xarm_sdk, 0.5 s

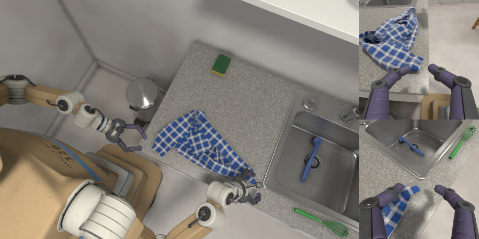R 294 -646 1020, 42 -57 -71, -80 -59 0, 57, tips 0 -37 146, 0 37 147. L 254 -176 1007, 8 -82 -57, -100 -9 0, 31, tips 0 25 146, 0 -23 147. Camera 142 -389 1956, 27 12 -96, 43 -90 1
right.set_servo_cartesian([293.8, -646.4, 1020.4, 179.9, -45.0, -53.4])
right.set_gripper_position(386)
right.move_thumb(0.0, -37.2, 145.9)
right.move_index(0.0, 36.6, 146.5)
left.set_servo_cartesian([253.6, -175.9, 1007.3, -179.5, -55.0, -85.2])
left.set_gripper_position(211)
left.move_thumb(0.0, 24.6, 146.2)
left.move_index(0.0, -23.3, 146.6)

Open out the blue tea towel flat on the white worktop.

right.set_servo_cartesian([328.4, -640.3, 1047.6, 180.1, -45.2, -69.4])
right.set_gripper_position(369)
right.move_thumb(0.0, -36.2, 145.9)
right.move_index(0.0, 35.1, 146.5)
left.set_servo_cartesian([278.1, -229.6, 1045.4, -179.5, -57.6, -87.8])
left.set_gripper_position(298)
left.move_thumb(0.0, 30.1, 146.3)
left.move_index(0.0, -30.0, 146.7)
